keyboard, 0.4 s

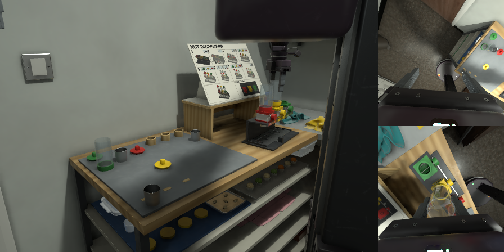R 380 176 1119, 0 100 0, 31 0 -95, 54. L -365 -47 437, 0 100 0, 34 0 94, 110. Base. Camera 411, 0 30 96, 100 1 0

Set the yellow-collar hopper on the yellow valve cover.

R> f4 s1 e34 x3
